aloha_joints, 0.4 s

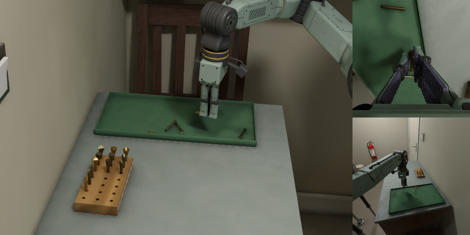R joints 72 101 -78 124 104 -94 68, 613 -57 81, 2 -2 -100, 25 97 -1, 7. Torso joints 600. Base. Camera 635 1270 790, 4 -87 -49, -100 -7 4
[1.250, 1.754, -1.355, 2.163, 1.817, -1.644, 1.193, 0.06, 0.600, 0.000, 0.000, 0.000]

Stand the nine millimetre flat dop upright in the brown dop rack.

[1.199, 1.742, -1.340, 2.135, 1.811, -1.671, 0.928, 0.00, 0.603, 0.000, 0.000, 0.000]
